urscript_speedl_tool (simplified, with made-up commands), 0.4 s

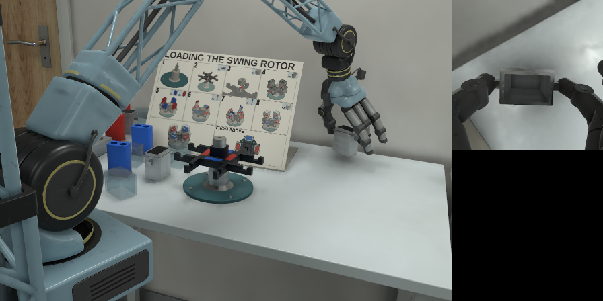R 350 436 1311, 27 94 20, 62 -1 -79, 79, tips 0 -54 176, 30 95 176, 0 49 178, -30 95 176. Base. Camera 514, 1 36 93, 100 -3 0

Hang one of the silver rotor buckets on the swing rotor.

speedl(in_tool([0.001, 0.003, -0.010, 0.01, 0.00, -0.02]), a=5)
rq_move(147)
set_thumb([0.000, 0.000, 0.000])
set_index([0.000, 0.000, 0.000])
set_middle([0.000, 0.000, 0.000])
set_ring([0.000, 0.000, 0.000])
set_base([0.000, 0.000, 0.000])
